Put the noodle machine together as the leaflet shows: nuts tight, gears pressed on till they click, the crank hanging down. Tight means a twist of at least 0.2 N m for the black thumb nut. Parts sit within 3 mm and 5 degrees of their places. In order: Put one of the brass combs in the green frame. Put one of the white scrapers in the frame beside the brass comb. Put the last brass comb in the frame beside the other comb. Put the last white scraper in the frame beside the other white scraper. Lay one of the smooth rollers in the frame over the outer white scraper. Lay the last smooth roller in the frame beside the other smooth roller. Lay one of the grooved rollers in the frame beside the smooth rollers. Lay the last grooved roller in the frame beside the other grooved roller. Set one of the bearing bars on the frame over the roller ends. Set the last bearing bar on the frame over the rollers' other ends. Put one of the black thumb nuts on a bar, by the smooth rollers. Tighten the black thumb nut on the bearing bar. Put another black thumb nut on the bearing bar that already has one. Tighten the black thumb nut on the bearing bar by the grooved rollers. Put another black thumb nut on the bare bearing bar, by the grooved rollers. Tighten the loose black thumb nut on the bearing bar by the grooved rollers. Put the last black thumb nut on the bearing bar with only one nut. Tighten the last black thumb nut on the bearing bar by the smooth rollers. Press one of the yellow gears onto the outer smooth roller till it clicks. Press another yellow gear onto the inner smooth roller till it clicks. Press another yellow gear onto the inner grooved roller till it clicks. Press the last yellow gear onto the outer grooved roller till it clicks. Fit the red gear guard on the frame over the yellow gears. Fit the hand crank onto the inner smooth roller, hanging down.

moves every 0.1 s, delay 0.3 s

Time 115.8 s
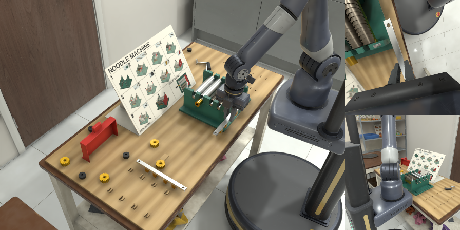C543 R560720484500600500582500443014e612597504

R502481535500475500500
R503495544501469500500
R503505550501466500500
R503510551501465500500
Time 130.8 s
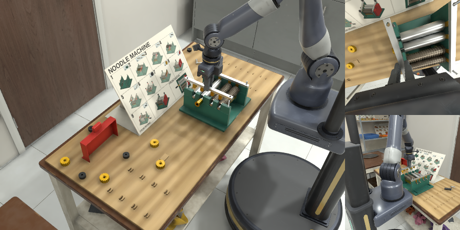C543 R543717517500600500558500582014e604599516

hold
R501499500
hold
hold
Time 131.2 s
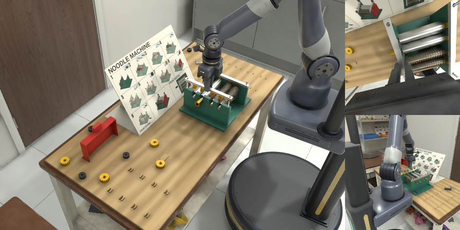C543 R543718517500600500558500582014e603600516

hold
R500499500
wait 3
R501501501
R501503500
R501504500
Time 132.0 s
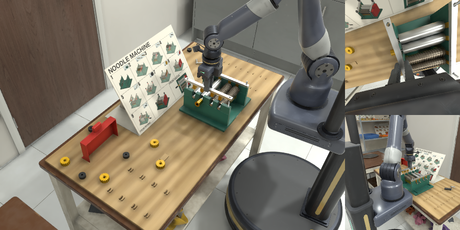C543 R542718517500600500558500582014e603600516

R501503500
R501502500
R502501499
R502500500
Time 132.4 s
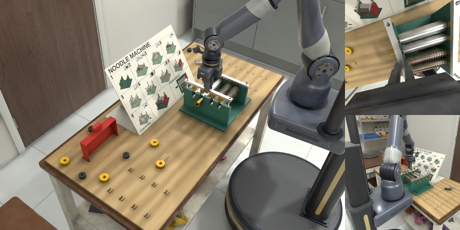C543 R542720517500600500558500582014e601601516

R501500502
R500500502
R499499501
R500499499
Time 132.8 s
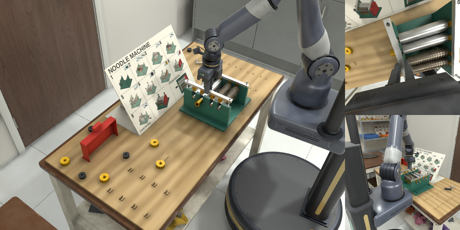C543 R543721517500600500558500582014e601601516

hold
R501501500
R501501501
hold
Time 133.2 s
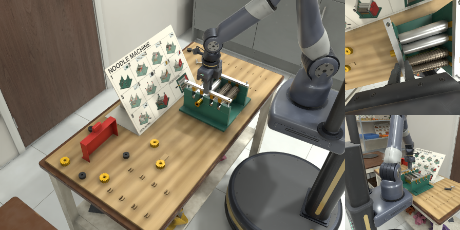C543 R542721517500600500558500582014e601601516

hold
hold
R501501500
R501503501
R501504501
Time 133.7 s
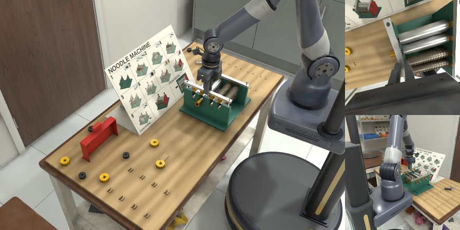C543 R542722517500600500558500582014e600601516

R501505501
R501506500
R501506500
R501506500
